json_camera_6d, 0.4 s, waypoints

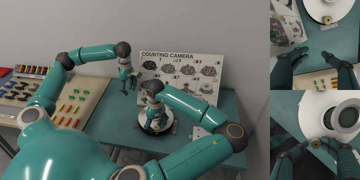R 97 168 883, 9 75 65, 81 -44 39, 32, tips 0 -25 145, 12 24 147, -12 24 146. L -30 1 1001, 9 75 65, -54 59 -60, 33, tips 0 26 145, 12 -25 147, -12 -25 147. Base. Camera 789, -9 -75 -65
{"right": {"position": [0.097, 0.168, 0.883], "rotation": [-0.582, -0.491, 0.648, 0.808, -0.442, 0.390], "gripper": 0.032, "thumb": [0.000, -0.025, 0.145], "index": [0.012, 0.024, 0.147], "middle": [-0.012, 0.024, 0.146]}, "left": {"position": [-0.030, 0.001, 1.001], "rotation": [0.839, 0.294, -0.458, -0.536, 0.590, -0.603], "gripper": 0.033, "thumb": [0.000, 0.026, 0.145], "index": [0.012, -0.025, 0.147], "middle": [-0.012, -0.025, 0.147]}, "base": [0.000, 0.000, 0.000]}

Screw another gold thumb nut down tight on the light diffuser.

{"right": {"position": [0.097, 0.169, 0.882], "rotation": [-0.660, -0.444, 0.606, 0.746, -0.489, 0.453], "gripper": 0.026, "thumb": [0.000, -0.021, 0.145], "index": [0.012, 0.019, 0.147], "middle": [-0.012, 0.019, 0.146]}, "left": {"position": [-0.030, 0.001, 1.001], "rotation": [0.839, 0.294, -0.458, -0.536, 0.590, -0.603], "gripper": 0.033, "thumb": [0.000, 0.026, 0.146], "index": [0.012, -0.025, 0.147], "middle": [-0.012, -0.025, 0.147]}, "base": [0.000, 0.000, 0.000]}
